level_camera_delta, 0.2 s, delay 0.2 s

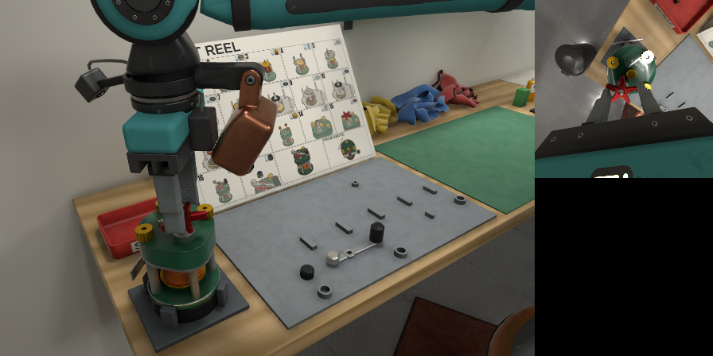R -99 250 380, 0 100 0, 10 0 99, 46. Camera 409, -1 49 87, 100 2 0

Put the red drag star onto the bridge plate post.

R499506501500500500494
